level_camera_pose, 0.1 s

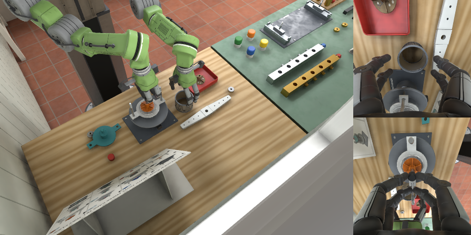R -103 737 545, 7 100 5, -58 0 82, 13, tips 19 -14 147, 18 15 147, -18 9 145, -18 -7 144. L 26 814 612, 0 100 0, 58 0 -82, 90, tips 18 53 147, 18 -53 146, -18 -53 147, -18 53 147. Base. Camera 901, 0 85 52, 100 0 0
R474684386507600505442500582013t500500500i500500500m500500500r500500500 L507704403500600500558500418090t500500500i500500500m500500500r500500500 B500500500

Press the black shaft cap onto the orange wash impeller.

R474685386507600505442500582000t500505499i500492498 L507707403500600500558500418090
